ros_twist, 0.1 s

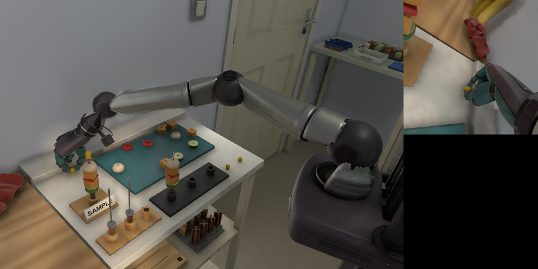R 791 130 20, 14 -11 -98, 60 80 -1, 5, tips 15 32 124, 15 61 125, 6 44 74, -10 40 66, -22 39 60. Camera 158 738 710, 29 -78 -55, -91 -40 9

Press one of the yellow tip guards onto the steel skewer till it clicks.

twist: {linear: {x: -0.001, y: 0.000, z: -0.003}, angular: {x: 0.00, y: 0.00, z: 0.00}}
gripper: {position: 0.000}
thumb: {thumb_x: 0.001, thumb_y: 0.020, thumb_z: 0.000}
index: {index_x: 0.002, index_y: -0.019, index_z: 0.000}
middle: {middle_x: 0.000, middle_y: 0.000, middle_z: 0.000}
ring: {ring_x: 0.000, ring_y: 0.000, ring_z: 0.000}
little: {little_x: 0.000, little_y: 0.000, little_z: 0.000}
